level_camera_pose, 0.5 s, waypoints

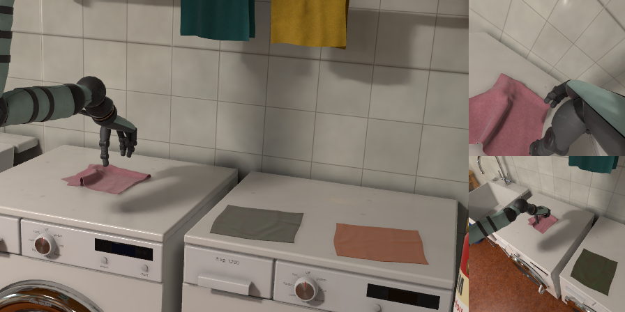R -292 537 1813, 3 100 5, 45 -6 89, 75, tips 15 2 124, 25 92 125, 5 92 125, -11 40 66, -27 38 59. Base. Camera 621, 1 28 96, 100 -5 0
R427634703503600505545494589075t500500500i500500500m500500500r500500500l500500500 B500500500

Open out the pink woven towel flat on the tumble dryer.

R423640709501600502539498592075r500500501l500499500
